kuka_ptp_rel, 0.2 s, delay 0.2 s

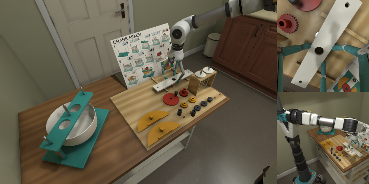R joints 69 89 -98 86 -89 61 -153, 371 -579 39, 0 0 -100, 86 -50 0, 58, tips 0 -42 199, 27 18 198, -27 18 198. Torso joints 490. Base. Camera 216 132 616, 35 -62 -70, -89 -45 -5

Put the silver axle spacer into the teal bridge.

PTP_REL {A1 3.89, A2 -3.07, A3 -5.03, A4 -5.46, A5 2.78, A6 -0.55, A7 -2.94}
GRIP(42.4)
